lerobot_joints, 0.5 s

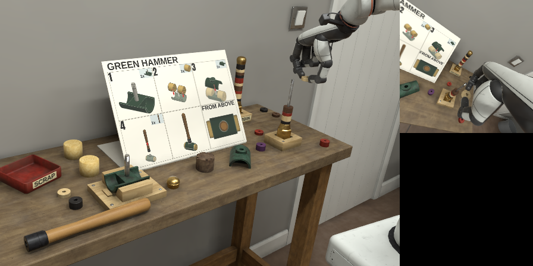R joints 1 -20 118 -13 49 -13, 533 12 226, 4 -1 -100, 100 -1 4, 11, tips 25 43 154, 25 87 157, 9 64 92, -14 60 82, -31 59 74. Torso joints 430. Base. Camera -366 848 561, 80 -44 -41, -45 -89 7
{"j1.pos": 0.9, "j2.pos": -19.6, "j3.pos": 118.4, "j4.pos": -13.5, "j5.pos": 48.8, "j6.pos": -12.7, "grip.pos": 8, "thumb_x.pos": 24.6, "thumb_y.pos": 42.6, "thumb_z.pos": 154.2, "index_x.pos": 25.3, "index_y.pos": 87.2, "index_z.pos": 156.8, "middle_x.pos": 9.2, "middle_y.pos": 63.6, "middle_z.pos": 91.8, "ring_x.pos": -13.8, "ring_y.pos": 60.0, "ring_z.pos": 81.9, "little_x.pos": -30.7, "little_y.pos": 58.8, "little_z.pos": 74.3, "t1.pos": 430.0, "forward.pos": 0.0, "left.pos": 0.0, "turn_left.pos": 0.0}

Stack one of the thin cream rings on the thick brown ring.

{"j1.pos": 6.3, "j2.pos": -10.1, "j3.pos": 110.7, "j4.pos": 6.1, "j5.pos": 50.8, "j6.pos": -44.4, "grip.pos": 0, "thumb_x.pos": 25.0, "thumb_y.pos": 46.3, "thumb_z.pos": 153.4, "index_x.pos": 25.8, "index_y.pos": 84.4, "index_z.pos": 155.4, "middle_x.pos": 9.2, "middle_y.pos": 63.6, "middle_z.pos": 91.8, "ring_x.pos": -13.9, "ring_y.pos": 60.2, "ring_z.pos": 81.6, "little_x.pos": -30.0, "little_y.pos": 58.4, "little_z.pos": 74.6, "t1.pos": 430.0, "forward.pos": -0.1, "left.pos": -0.3, "turn_left.pos": 0.0}
